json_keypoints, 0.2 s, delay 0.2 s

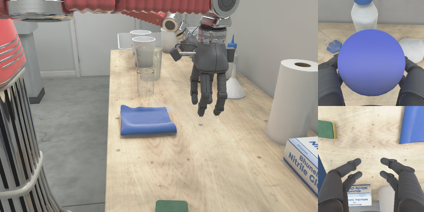R 643 -359 1070, 0 0 -100, 3 100 0, 45, tips 19 -30 147, 18 30 147, -18 30 147, -18 -31 147. L 826 240 988, 64 0 -77, 0 -100 0, 98, tips 18 58 146, 18 -56 146, -18 -55 146, -18 54 146. Camera 443 -933 1353, 14 89 -44, 99 -15 1
{"right": {"points": [643.0, -358.9, 1190.5, 642.0, -391.2, 1070.5, 643.9, -326.6, 1070.5], "thumb": [18.5, -30.3, 147.0], "index": [18.4, 30.3, 146.8], "middle": [-18.4, 30.2, 147.1], "ring": [-18.4, -31.0, 146.7]}, "left": {"points": [749.0, 240.3, 1080.4, 825.9, 181.4, 988.3, 826.2, 299.1, 988.6], "thumb": [18.2, 57.6, 146.3], "index": [18.4, -56.1, 146.3], "middle": [-18.4, -54.9, 146.1], "ring": [-18.4, 54.3, 146.2]}}

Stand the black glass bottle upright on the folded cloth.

{"right": {"points": [643.0, -358.8, 1190.5, 641.9, -391.2, 1070.5, 643.9, -326.5, 1070.5], "thumb": [18.5, -30.7, 147.0], "index": [18.4, 30.9, 146.8], "middle": [-18.4, 30.6, 147.1], "ring": [-18.4, -30.9, 146.6]}, "left": {"points": [748.9, 240.3, 1080.4, 825.9, 187.9, 988.3, 826.2, 292.7, 988.5], "thumb": [18.2, 51.9, 146.7], "index": [18.4, -49.4, 146.8], "middle": [-18.4, -52.4, 146.4], "ring": [-18.4, 52.9, 146.1]}}
